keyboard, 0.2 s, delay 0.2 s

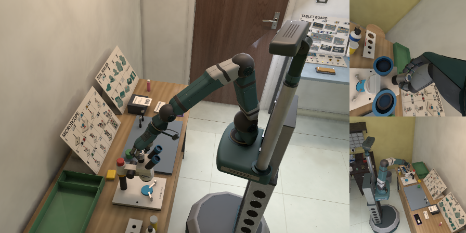R -111 1021 904, -16 97 18, -78 -2 -62, 27, tips 14 25 124, 24 66 125, 5 68 126. Base. Camera 1321, 2 66 75, 100 -4 0

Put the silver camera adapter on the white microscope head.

> r13 z20 thumb 0 -2 0 index 0 3 1 middle 1 2 0
